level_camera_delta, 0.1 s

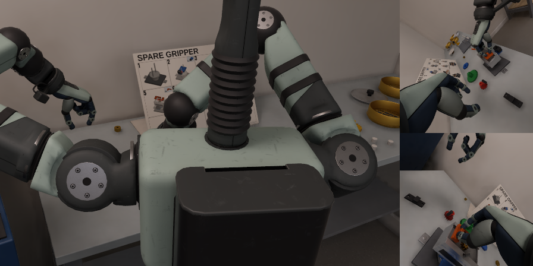R -82 572 839, -9 98 15, -39 -17 90, 0, tips 13 31 103, 14 49 105, 6 38 53, -9 36 47. L -264 499 870, 1 100 1, -84 1 -54, 17, tips 12 -18 105, 13 -60 105, 6 -36 62, -8 -33 56. Base. Camera 1520, 3 51 86, 100 -6 0

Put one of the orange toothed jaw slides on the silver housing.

R500500500500500500499t501507498i501492497m500500500r500500500 L500500500500500500499t500500500m500500499r500500499 B500500500
